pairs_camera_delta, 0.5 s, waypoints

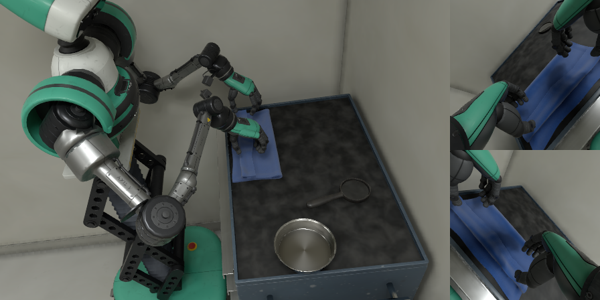R 69 -7 1181, 10 72 68, 95 -28 16, 42, tips 15 18 124, 21 75 125, 4 75 125, -12 76 122, -28 78 109. L 64 -134 1313, 8 71 70, -97 -11 22, 42, tips 15 -18 125, 21 -75 126, 4 -75 126, -12 -76 122, -28 -77 109. Camera 889, -13 -71 -69

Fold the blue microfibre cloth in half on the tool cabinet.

R: position x=+33 y=+34 z=+4 rotation rx=+1.2 ry=+8.6 rz=+12.9 grip=+1 thumb thumb_x=+0 thumb_y=+0 thumb_z=+0 index index_x=+0 index_y=+1 index_z=+0 middle middle_x=+0 middle_y=+1 middle_z=+1 ring ring_x=+0 ring_y=+0 ring_z=+0 little little_x=+0 little_y=+0 little_z=+0 | L: position x=+29 y=+5 z=+35 rotation rx=-1.1 ry=-14.1 rz=-8.1 thumb thumb_x=+0 thumb_y=-1 thumb_z=+0 index index_x=+0 index_y=+0 index_z=+0 little little_x=+0 little_y=+0 little_z=+0
